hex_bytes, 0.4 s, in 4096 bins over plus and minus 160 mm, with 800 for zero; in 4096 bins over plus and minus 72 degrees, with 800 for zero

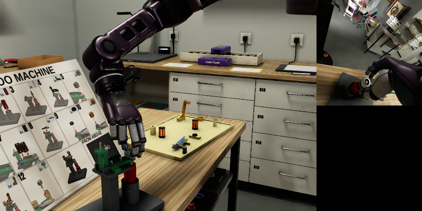R -58 271 653, 0 100 0, 50 0 -86, 34, tips 13 16 105, 20 62 105, 5 63 105, -9 34 54, -18 33 48. Base. Camera 402, 0 27 96, 100 0 0

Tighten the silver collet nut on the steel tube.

8038068047FA8037CDE8380E8AA7CE7F67CD7E67F97C37E78007FF7ED7FD8007E4800800800
